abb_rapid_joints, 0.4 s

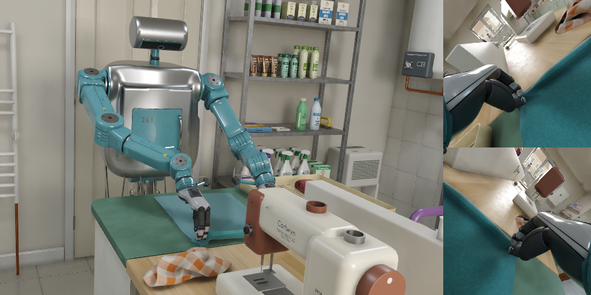R joints 73 4 -89 49 20 -47 75, 688 -38 882, 26 0 -96, 96 0 26, 2, tips 13 34 124, 22 50 125, 4 51 125. L joints 49 13 -32 62 10 -47 26, 695 196 883, 26 -1 -96, -96 2 -26, 2, tips 16 -37 123, 21 -55 125, 4 -54 126. Torso joints 342. Base. Camera 1829 -558 1417, -88 43 -21, 43 90 7
T_ROB_R: MoveAbsJ [72.7,3.5,-88.8,48.6,20.4,-47.1,74.7], vmax, fine, tool0;
T_ROB_R: g_MoveTo 1.9;
T_ROB_R: Set_thumb [13.5,33.8,124.1];
T_ROB_R: Set_index [21.8,50.0,125.2];
T_ROB_R: Set_middle [3.9,51.4,125.2];
T_ROB_L: MoveAbsJ [48.8,13.4,-31.6,61.8,9.9,-46.7,26.0], vmax, fine, tool0;
T_ROB_L: g_MoveTo 1.8;
T_ROB_L: Set_thumb [15.6,-37.5,123.3];
T_ROB_L: Set_index [20.9,-55.1,124.7];
T_ROB_L: Set_middle [4.3,-53.5,125.6];
Set_torso [341.9];
Set_base [0.0,0.0,0.0];

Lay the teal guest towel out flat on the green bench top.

T_ROB_R: MoveAbsJ [75.0,-1.2,-86.1,37.7,34.6,-46.2,59.7], vmax, fine, tool0;
T_ROB_R: g_MoveTo 35.1;
T_ROB_R: Set_thumb [16.0,19.7,124.0];
T_ROB_R: Set_index [21.5,70.1,125.3];
T_ROB_R: Set_middle [4.0,70.6,125.7];
T_ROB_L: MoveAbsJ [54.7,11.4,-32.0,54.1,16.0,-52.2,21.2], vmax, fine, tool0;
T_ROB_L: g_MoveTo 31.8;
T_ROB_L: Set_thumb [14.6,-23.5,124.3];
T_ROB_L: Set_index [20.9,-70.1,125.7];
T_ROB_L: Set_middle [4.3,-70.5,125.6];
Set_base [0.0,0.2,0.0];
